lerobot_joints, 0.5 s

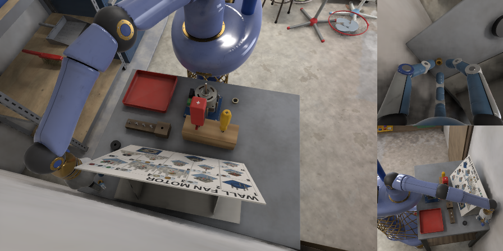R joints 29 79 25 38 -26 65 -131, 670 -232 38, 3 -1 -100, -48 88 -2, 26, tips 0 -21 147, 19 11 147, -18 10 147. Torso joints 594. Base. Camera 702 123 688, -41 -14 -90, -24 97 -5
{"j1.pos": 28.6, "j2.pos": 78.8, "j3.pos": 24.6, "j4.pos": 37.9, "j5.pos": -26.5, "j6.pos": 65.0, "j7.pos": -130.9, "grip.pos": 18, "thumb_x.pos": 0.0, "thumb_y.pos": -20.8, "thumb_z.pos": 146.8, "index_x.pos": 18.5, "index_y.pos": 10.7, "index_z.pos": 147.0, "middle_x.pos": -17.9, "middle_y.pos": 10.2, "middle_z.pos": 146.7, "t1.pos": 594.0, "forward.pos": 0.0, "left.pos": 0.0, "turn_left.pos": 0.0}

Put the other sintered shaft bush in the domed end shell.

{"j1.pos": 28.3, "j2.pos": 80.0, "j3.pos": 24.4, "j4.pos": 36.8, "j5.pos": -26.5, "j6.pos": 64.5, "j7.pos": -131.0, "grip.pos": 18, "thumb_x.pos": 0.0, "thumb_y.pos": -21.0, "thumb_z.pos": 146.9, "index_x.pos": 19.1, "index_y.pos": 10.6, "index_z.pos": 146.4, "middle_x.pos": -17.8, "middle_y.pos": 10.2, "middle_z.pos": 146.7, "t1.pos": 594.0, "forward.pos": 0.1, "left.pos": 0.1, "turn_left.pos": 0.0}
